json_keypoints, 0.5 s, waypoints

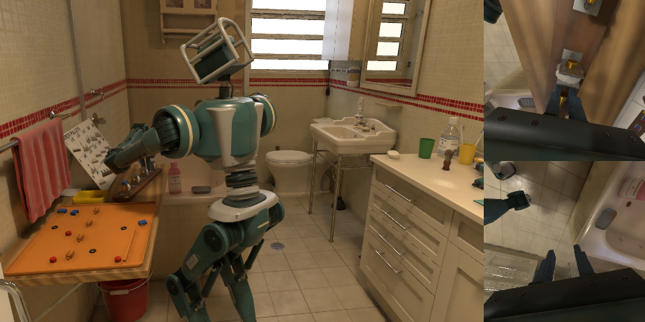R 400 -255 143, -2 -20 -98, 100 -9 0, 36. L 541 33 51, 12 -17 -98, 81 59 0, 15. Base. Camera -860 873 590, 64 -70 -30, -74 -68 2
{"right": {"points": [402.3, -231.0, 260.0, 372.1, -252.6, 142.6, 427.5, -257.7, 142.4]}, "left": {"points": [526.7, 53.1, 168.3, 555.3, 43.5, 50.9, 527.3, 23.0, 50.9]}, "base": [0.0, 0.0, 0.000]}

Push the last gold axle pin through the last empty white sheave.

{"right": {"points": [402.0, -230.3, 260.0, 371.9, -252.5, 142.6, 427.4, -257.4, 142.5]}, "left": {"points": [531.9, 45.5, 171.6, 558.5, 34.2, 54.2, 534.6, 16.8, 54.2]}, "base": [-0.1, 0.1, 0.000]}
